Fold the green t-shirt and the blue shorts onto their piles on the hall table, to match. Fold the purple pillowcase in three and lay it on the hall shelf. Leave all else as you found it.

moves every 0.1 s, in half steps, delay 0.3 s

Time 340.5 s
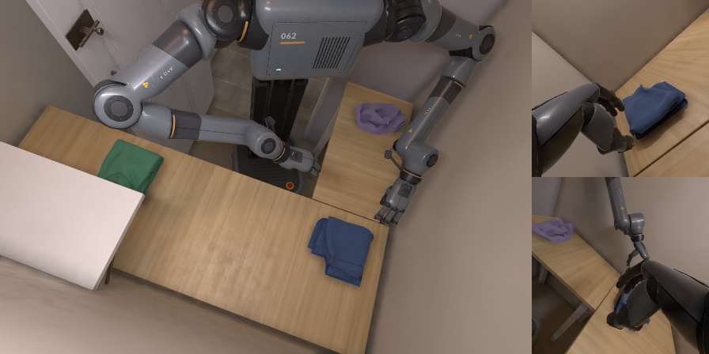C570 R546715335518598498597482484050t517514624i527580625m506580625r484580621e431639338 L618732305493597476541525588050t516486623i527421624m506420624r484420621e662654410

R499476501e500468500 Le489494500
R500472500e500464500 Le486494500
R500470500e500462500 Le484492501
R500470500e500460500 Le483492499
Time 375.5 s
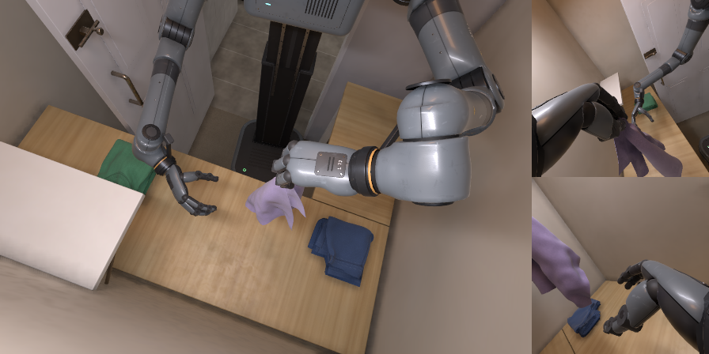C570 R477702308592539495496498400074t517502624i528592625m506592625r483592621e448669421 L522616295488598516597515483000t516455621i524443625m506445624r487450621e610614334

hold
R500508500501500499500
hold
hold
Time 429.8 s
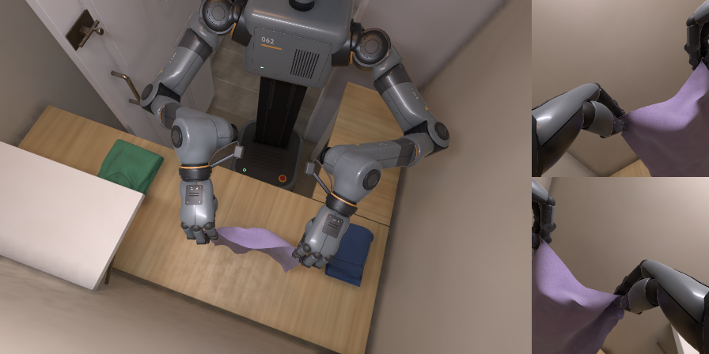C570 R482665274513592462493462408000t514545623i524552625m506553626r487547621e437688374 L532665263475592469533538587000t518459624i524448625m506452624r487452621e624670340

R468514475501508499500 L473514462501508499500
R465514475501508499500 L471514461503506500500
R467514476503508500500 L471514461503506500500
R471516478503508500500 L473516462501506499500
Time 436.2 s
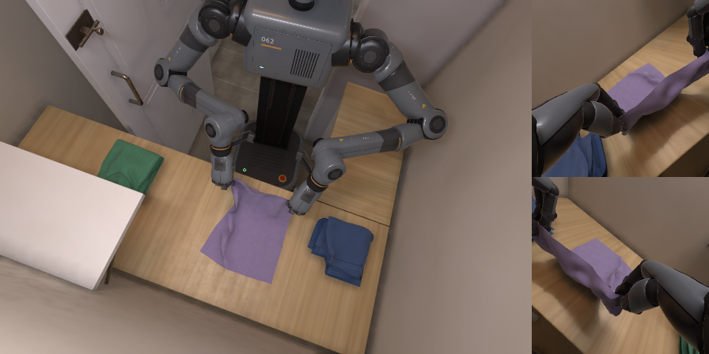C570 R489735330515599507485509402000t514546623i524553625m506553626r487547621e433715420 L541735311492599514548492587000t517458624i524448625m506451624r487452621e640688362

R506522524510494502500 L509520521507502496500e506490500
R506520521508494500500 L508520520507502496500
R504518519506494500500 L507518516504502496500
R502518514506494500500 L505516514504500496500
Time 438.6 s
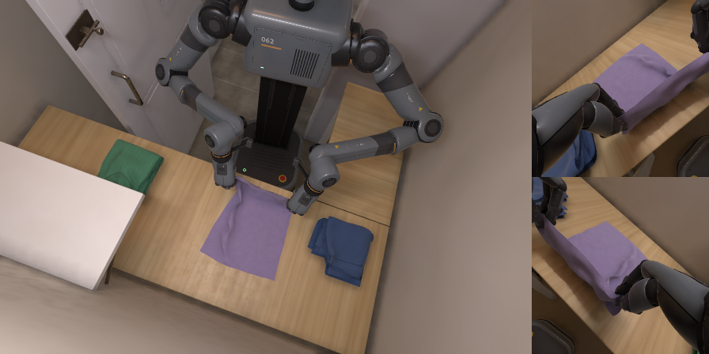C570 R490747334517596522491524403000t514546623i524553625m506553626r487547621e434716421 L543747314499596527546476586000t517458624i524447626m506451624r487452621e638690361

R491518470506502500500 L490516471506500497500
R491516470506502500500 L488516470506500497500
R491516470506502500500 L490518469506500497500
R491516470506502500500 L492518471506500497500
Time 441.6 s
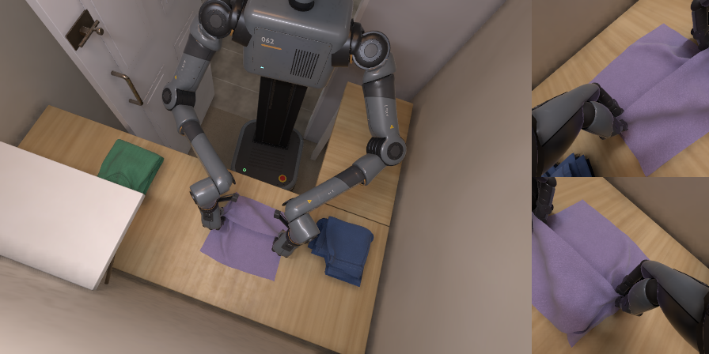C570 R480764305522589539485543411000t515543623i524554625m506555625r487551621e443713394 L534763285508589544542457580000t517459623i524445626m506447624r487447621e608695343

R498500486t500497500i500503500m500503500r500504500 L496500487t500503500i500499499m500498500r500497500
R496496487t499494500i501506501m500507501r499507500 L496496487t500506500i501494500m500494500r499493500
R496496490t499491500i501509501m500510500r499510500 L498494489t500510500i501490500m500490500r499491500
R496492493t500489500i501511500m500512500r499510500 L496490493499500501500t500512500i501488500m500488500r499488500
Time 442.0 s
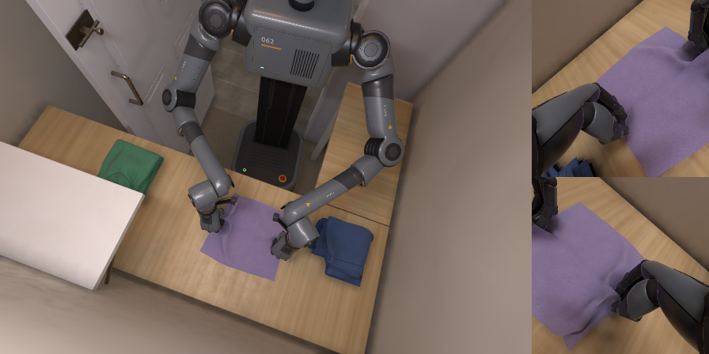C570 R479763303522589540485543411011t517532624i525560624m506560624r486560621e444713392 L533762283508589544542457580010t517466623i525440624m506440624r486441621e606695342

R497484497499500501500i501508500m500508500r499508500 L497486497e507488496
R500478500496500501500 L499480499496500501500e514486498
R500478500493500501500 L501478499494500503500
R499482501493500501500 L500480500493500504500
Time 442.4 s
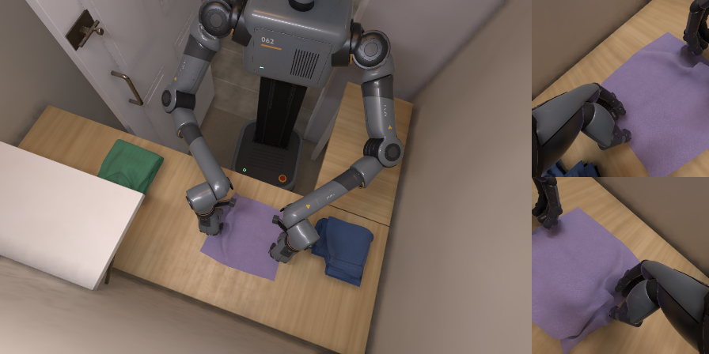C570 R478760300522589539485543411032t517523624i526571624m506571625r485570621e444711390 L532759280508590544543458580031t517477624i526429624m506429624r485430621e604693341

R499488501493500501500e487494507 L501488501493500504500
R499496501 L499498501
L500506500
L500508500
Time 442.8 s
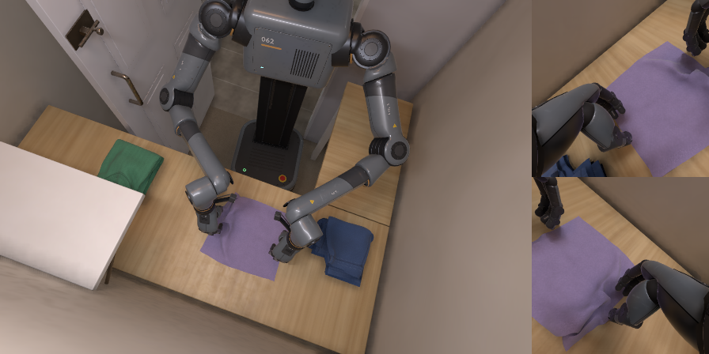C570 R478753300521592534485537409036t517521624i526573625m506573625r485573621e441710392 L532752280505592539544463582036t517479623i526427624m506427624r485427621e609691341

hold
hold
hold
R501508501497500500500 L500508503499500501500
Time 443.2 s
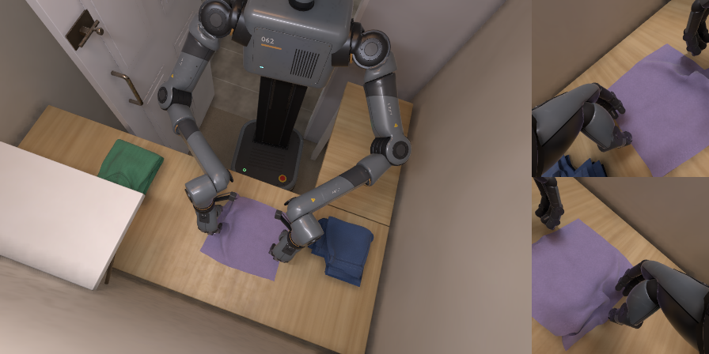C570 R478753300521592534485537408036t517521624i526573625m506573625r485573621e441710392 L532752280505592538544463582036t517479623i526427624m506427624r485427621e609691341

R504508504494500500500 L503510506496500501500
R507510510491500503500 L504512510491500503500
R509512519486500505500 L504512516489500505500
R513512523480500505500 L506512521486500508500
R513514526479500504500 L508514523483500508500
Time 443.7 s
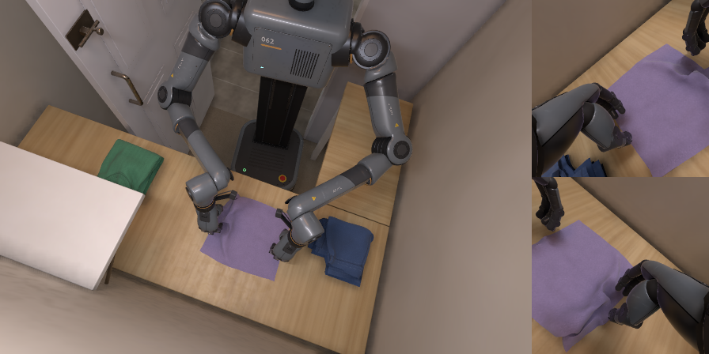C570 R479753301520593531485534407036t517521624i526573625m506573625r485573621e441711393 L532752281505593536544466583036t517479623i526427624m506427624r485427621e610691342

R515514527476502506500 L506514524480500508500
R517516530474502508500 L506516527477500511500
R520516533473500506500 L508518529477500511500
R523518533470500506500 L508518529477500511500
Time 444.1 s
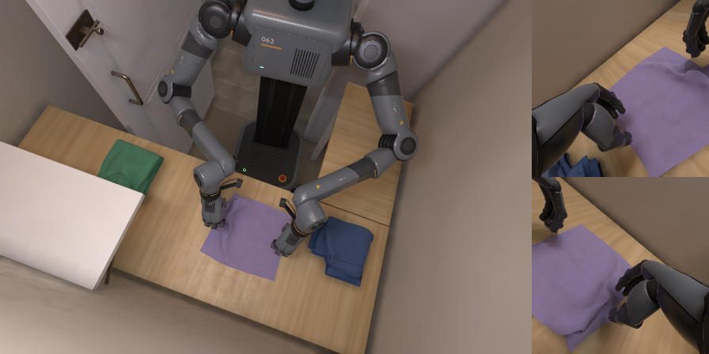C570 R482754306516598514483517403036t517521624i526573625m506573625r485573621e439715404 L534754286499597523546481587036t517479623i526427624m506427624r485427621e620695348

R520518533470502509500 L508518529476500512500
R520518533470502509500 L509518530476500512500
R520520533471502508500 L508520529477500511500
R517522530473502506500 L508522526477500511500
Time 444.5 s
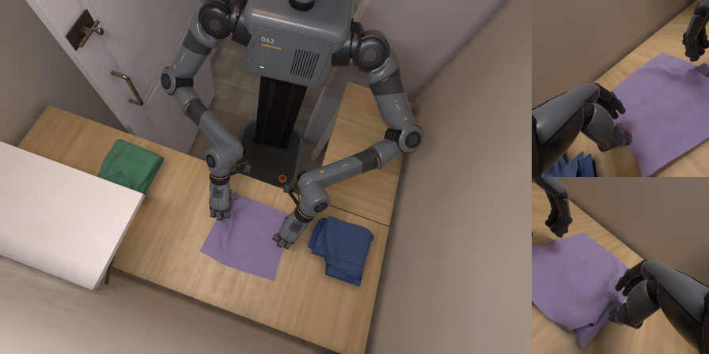C570 R486756313510599492482494402036t517521624i526573625m506573625r485573621e440719418 L535756291490599504547501588036t517479623i526427624m506427624r485427621e628699359

R516522526476502506500 L506522524480500511500
R515524524477502505500 L505522523481500509500
R512522522480500505500e513506537 L504524519484500507500
R511522517483500505500e510504529 L505524514489500505500e502520537
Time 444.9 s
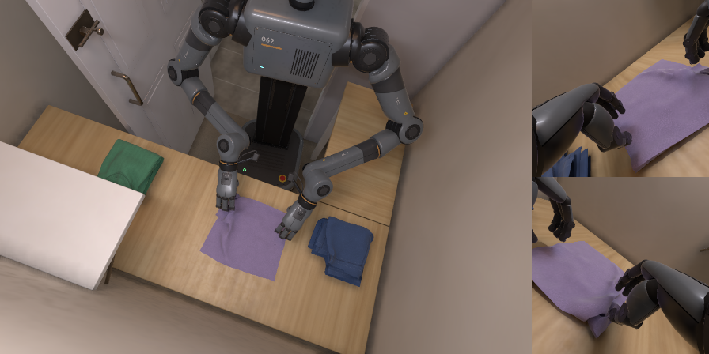C570 R489758318505596474481475405036t517521624i526573625m506573625r485573621e442722428 L536758296483598489546518587036t517479623i526427624m506427624r485427621e632704368

R507522510489502502500 L502522511491500505500e499514528
R505522506494500503500 L501520507494500503500
R501520501 L501522501
R500520500 L501522499
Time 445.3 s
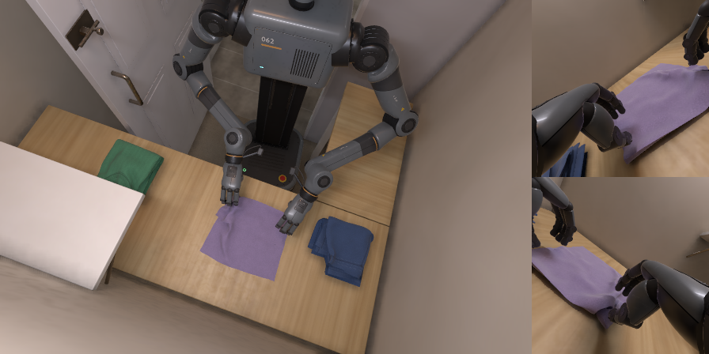C570 R492761322501592460482461410036t517521624i526573625m506573625r485573621e446724437 L537761300478595479545529584036t517479623i526427624m506427624r485427621e633710378

R501522499 L500524500
R501524499 L499522501
R500524500 L500522500
R499520499 L500522500
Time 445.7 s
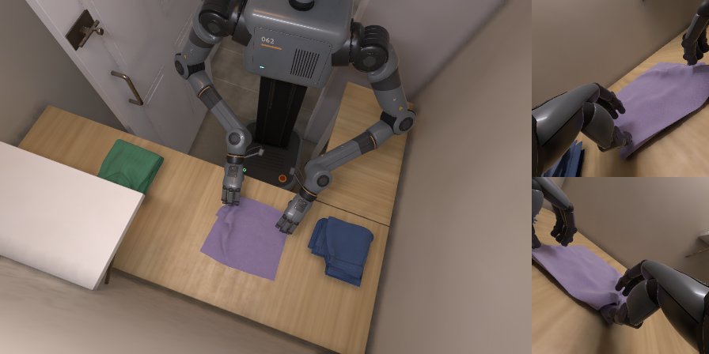C570 R493763322500591458482459410036t517521624i526573625m506573625r485573621e447724438 L537764300477595477545531584036t517479623i526427624m506427624r485427621e632712381

R499518499 L499518501
R500514497 L499514501
hold
hold
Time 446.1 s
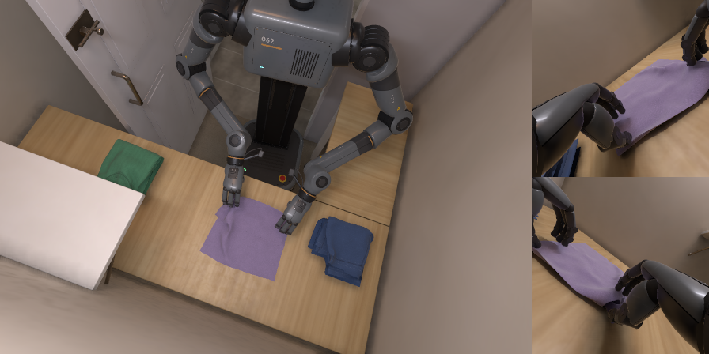C570 R493766322500591459482459410036t517521624i526573625m506573625r485573621e448724438 L537767300477595477545531584036t517479623i526427624m506427624r485427621e631713382

hold
R499510501 L500512500
R496512501
R494512503t499499500
R493510501 Lt501502500
R490510501
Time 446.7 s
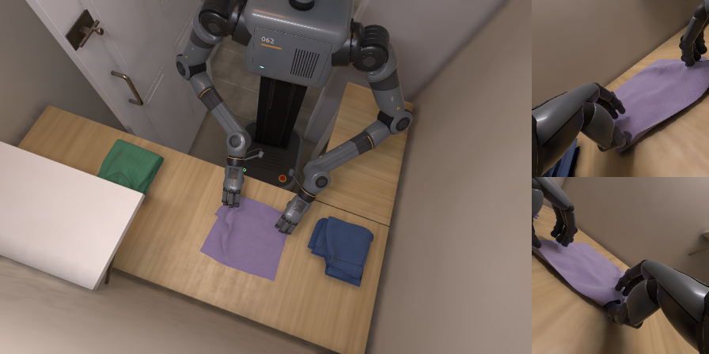C570 R493767322500591459482459410036t517521624i526573625m506573625r485573621e448724438 L537767301477595477545531584035t517479623i526427624m506427624r485427621e631714383

R489510502t499497500 L500512497
R487510504 L501512499t500503501
R486508502
R484510504
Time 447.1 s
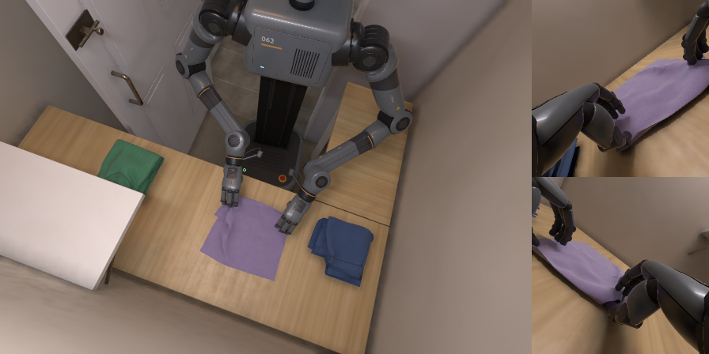C570 R491767322500591459482459410035t517522623i526573625m506573625r485573621e448724439 L537767301477595477545531584035t517478623i526427624m506427624r485427621e631714383

R484510504t499497501
R484510504
R484512504
R484512504 L501512499
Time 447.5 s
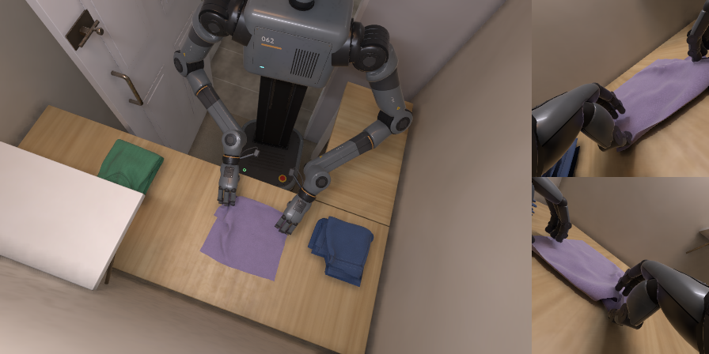C570 R488767323500591459482459410036t517521623i526573625m506573625r485573621e446723440 L537767301477595477545531584035t517479624i526427624m506427624r485427621e631714383

R484512504e489494505 Lt499504500
R487512504e490494504
R489512502t499496500e493496504
R493512501e497496503 Lt499504501
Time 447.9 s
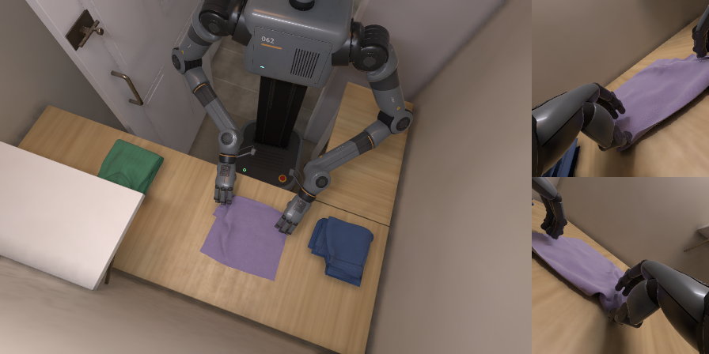C570 R485767324500591459482459410035t517521624i526573625m506573625r485573621e444722442 L537767301477595477545531584035t517478624i526427624m506427624r485427621e631714383

R496512501t499495500e498498504 L501512499
Re500500503 Lt498504501
hold
hold
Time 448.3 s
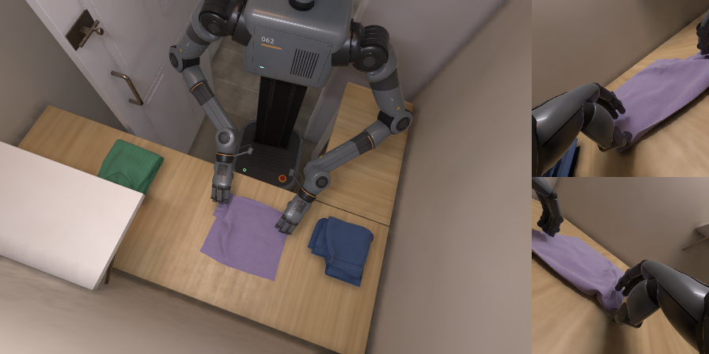C570 R483767325500591459482459410035t517521624i526573625m506573625r485573621e442721443 L537767300477595477545531584036t517479623i526427624m506427624r485427621e631714383

R496512501t498495500
R493512501t498494500i500501500m500501500r500501500
R491512503
R490510504 Lt498504500
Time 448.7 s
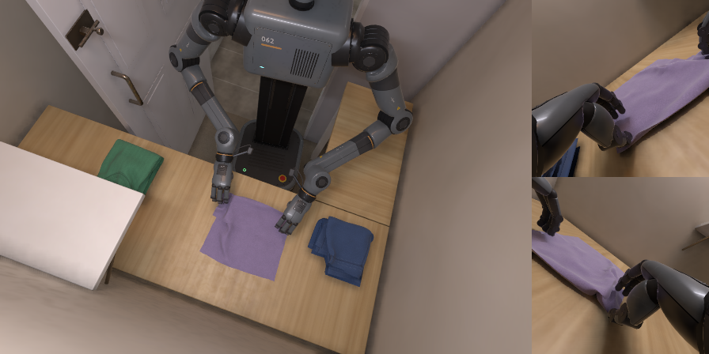C570 R483767325500591459482459410036t517521623i526573625m506573625r485573621e442721443 L537767300477595477545531584036t517479624i526427624m506427624r485427621e631714382

R491506503t499495501 L501510499
R494502500 L501504499t498505499r500499500
R497496500501500499500 L500496497501500499500
R499490499 L499490496t500502499i500499500m500499500
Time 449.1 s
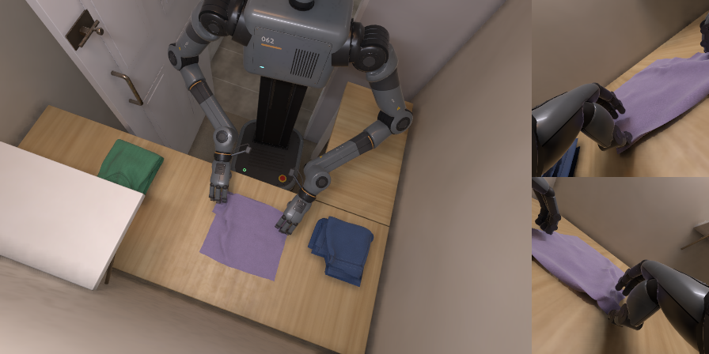C570 R481767326500591459482459410039t516519623i526574625m506574625r485574621e441720444 L537767300477595477545531584036t517480624i526427624m506427624r485427621e631714382

R497488497503500500500t501503500 L499488499503500500500t501498500
R499488496506500500500t501504500 L499488499504500499500t502497500
R500490492506502500500 L497488494504498496500
R498492486504502499500 L496492487504498496500
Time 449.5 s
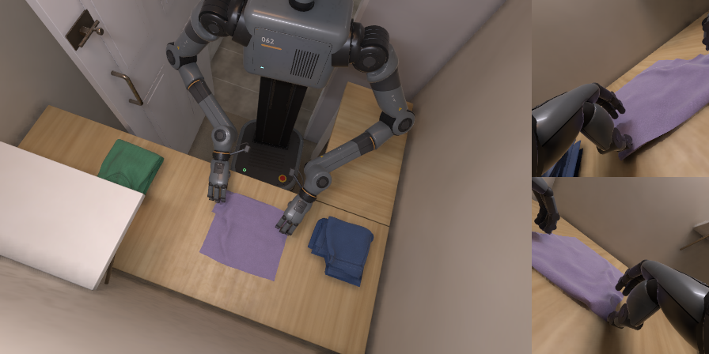C570 R480763326500592460482461410042t516515624i526574625m506574625r485574621e439719444 L537764300478595479545530584041t515483623i526426624m506426624r485426621e632712380

R495492477507502499500 L495492477503500497500
R494490467510502499500e486496456 L494492470504500496500
R493490457510504499500e490498446 L491494462504498496500
R489494450508506500500e496500443 L490494454504498496500
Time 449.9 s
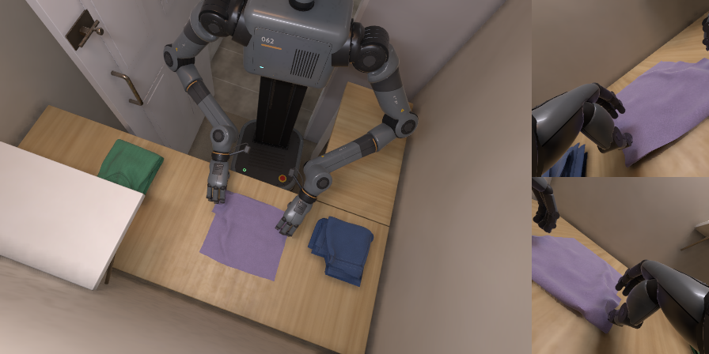C570 R480760323501593464481464409039t517519624i526574625m506574625r485574621e438718441 L537760298480596481545526585039t517481623i526426624m506426624r485426621e633710377

R487494446510506499500e499500441 L489494453506498497500
R485494443510504499500 L487494452506498495500
R485494443510504499500 L487498452506496495500
R483496444510506499500 L487498452504496496500e473484457
